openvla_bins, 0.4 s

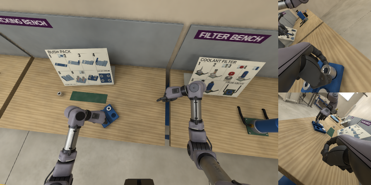R 189 49 742, -18 36 92, -98 -6 -16, 0, tips 33 78 94, 26 110 121, 5 40 64, -11 37 58, -27 36 54. L -254 204 747, 0 36 93, -99 -10 3, 16, tips 15 -25 124, 22 -65 125, 5 -45 63, -12 -43 56, -28 -40 51. Base. Head 0 69. Camera 831, 0 -36 -93

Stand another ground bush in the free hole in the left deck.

128 128 128 128 128 128 0 128 128 128 128 128 128 128 128 128 128 128 128 128 128 128 129 129 134 128 128 128 1 128 128 128 128 128 128 128 128 128 128 128 128 128 128 128 128 128 128 128 128
